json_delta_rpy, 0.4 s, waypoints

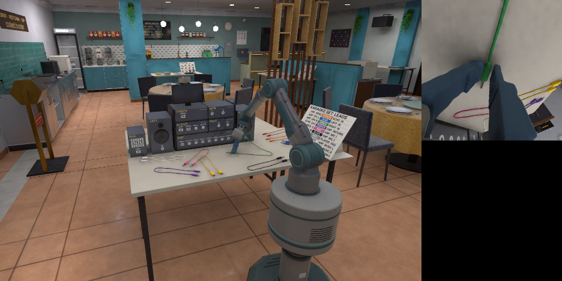R 544 208 820, -25 38 -89, -87 31 38, 16. Base. Camera -973 705 1511, 91 -20 -36, -22 -98 -1

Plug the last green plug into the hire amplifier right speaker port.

{"arm": {"position": {"x": 0.4, "y": -0.4, "z": -3.5}}}
